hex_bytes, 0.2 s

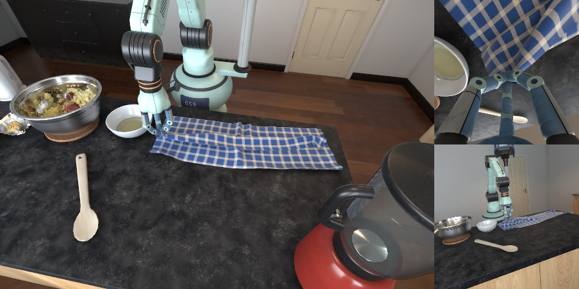R -169 468 514, 0 100 0, 33 0 -94, 0, tips 0 -6 147, 7 0 145, -8 5 147. Camera 570, 2 72 69, 100 -3 0

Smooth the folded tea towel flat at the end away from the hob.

7E57116A87F57FF591C5C800800800800800800800800800
